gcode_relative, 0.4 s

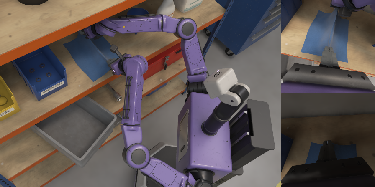R 663 -404 492, 65 -37 -67, -52 -85 -3, 2. L 500 -246 492, 54 -50 -68, -64 -76 5, 2. Camera 406 487 1475, -5 -52 -85, -99 -11 13

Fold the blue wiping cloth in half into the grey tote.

T1 G91 G1 X-6.3 Y14.2 Z52.4 A0.2 B-3.5 C-0.8 S3.3
T2 G91 G1 X-6.2 Y14.7 Z52.1 A-5.6 B-0.9 C0.2 S3.4
